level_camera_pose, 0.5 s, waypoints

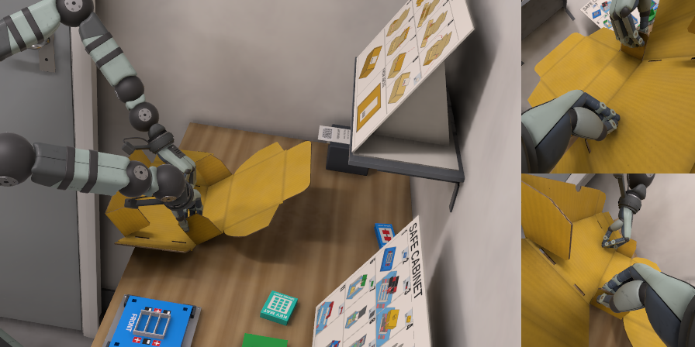R -60 977 1273, 19 98 0, 16 -3 99, 0, tips 12 34 104, 16 43 104, 3 45 105, -11 46 102. L -88 1017 1442, 7 97 -24, -93 15 33, 0, tips 12 -37 102, 20 -43 106, 3 -39 103, -10 -40 101. Base. Camera 1812, 6 54 84, 99 -10 0
R485744568519598500516497599000t500500500i500500500m500500500r500500500 L478754610507597476407515533000t500500500i500500500m500500500r500500500 B500500500

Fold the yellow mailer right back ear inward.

R481749571518598499539493592000t505529484i500486494m501492496r501494498 L477757611505597476407513533000i500501500m499497502r500497502
